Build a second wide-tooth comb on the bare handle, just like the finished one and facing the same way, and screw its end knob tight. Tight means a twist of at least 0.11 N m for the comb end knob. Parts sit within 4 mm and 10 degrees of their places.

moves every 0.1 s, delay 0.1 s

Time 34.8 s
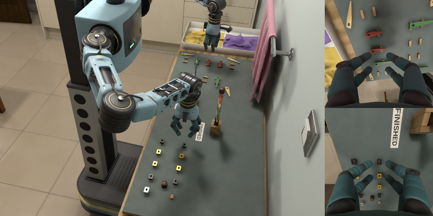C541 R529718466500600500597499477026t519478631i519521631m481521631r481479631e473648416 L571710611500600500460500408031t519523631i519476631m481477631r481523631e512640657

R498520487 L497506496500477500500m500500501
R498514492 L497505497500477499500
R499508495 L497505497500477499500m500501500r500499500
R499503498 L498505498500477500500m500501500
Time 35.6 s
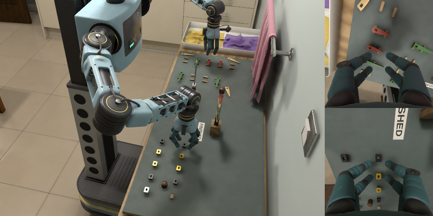C541 R528726460500600499597499477026t519478631i519521631m481521631r481479631e470649416 L570714609500600500514500401030t519523631i519477631m481477631r481523631e512641657

L498505497500477500500
L499505498500477500500
L499505499500477500500
L499505499500477500500
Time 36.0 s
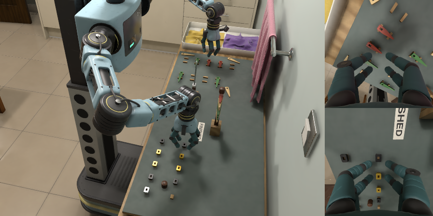C541 R528727460500600499597499477026t519478631i519521631m481521631r481479631e470649416 L570716608500600500541500409028t519522631i519478631m481478631r481522631e513641656

L499505499500477500500
L498504499500477500500
L498504499500477500500
L499504498500477500500
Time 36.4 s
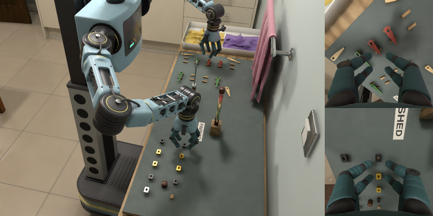C541 R528727460500600499597499477026t519478631i519521631m481521631r481479631e470649416 L570718608500600500564500424028t519522631i519478631m481478631r481522631e514642656

L499505499500477500500
L499506499500477500500
L499508500500476500500
L499510500500477500500
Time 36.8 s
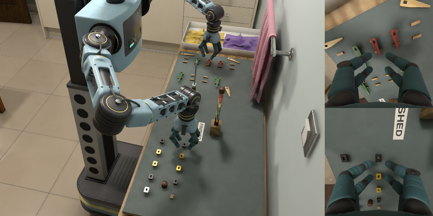C541 R528726460500600499597499477026t519478631i519521631m481521631r481479631e470649416 L570720608500600499583500444028t519522631i519478631m481478631r481522631e514642656

L499511500500479500500
L499510500500482500500
L499508500501486500500
L499505499501490500500
